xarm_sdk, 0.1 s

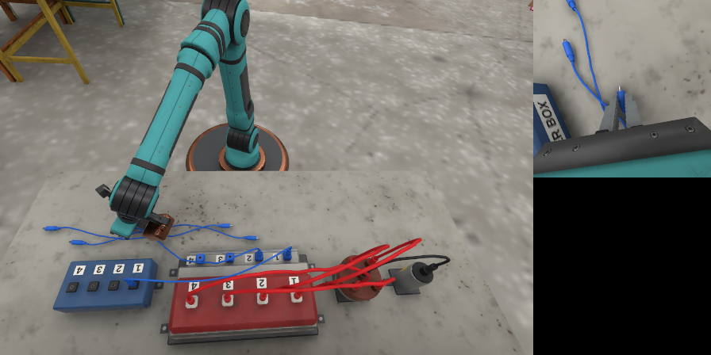R 453 -528 15, -27 -33 -90, -78 63 0, 12. Base. Camera 892 -355 720, -50 32 -81, 44 89 8
arm.set_servo_cartesian([453.4, -528.1, 15.1, 179.8, -25.2, -128.9])
arm.set_gripper_position(90)
base.move(0.0, 0.0, 0.0)

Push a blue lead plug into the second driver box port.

arm.set_servo_cartesian([454.3, -529.0, 23.5, 179.8, -25.2, -128.9])
arm.set_gripper_position(1)
base.move(0.2, 0.0, 0.0)
